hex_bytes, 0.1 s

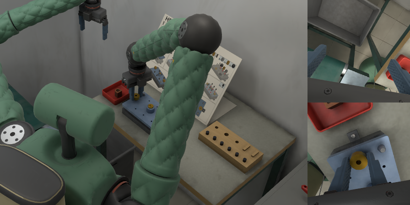R 0 1210 1406, 0 100 0, 83 0 56, 29. L -193 1100 1683, 0 100 0, 84 0 -54, 110. Camera 1283, 4 66 75, 100 -6 0

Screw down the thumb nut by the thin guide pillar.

7FB80580F800800800965801801800800800800000
